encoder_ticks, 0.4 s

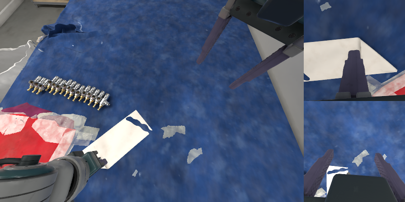R joints 70 -8 -90 58 71 -82 67, 345 53 1052, 0 0 -100, 0 -100 0, 80. L joints -46 12 -38 107 -19 -67 132, -21 94 876, -5 0 -100, -100 3 5, 0. Torso joints 780. Camera 137 42 1239, 24 27 -93, 75 -66 0
2839,1952,1027,2704,2856,1114,2814,80,1523,2185,1619,3268,1833,1286,3549,0,780

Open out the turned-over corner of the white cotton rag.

2839,1952,1027,2704,2856,1114,2814,80,1531,2183,1622,3258,1841,1288,3546,0,780
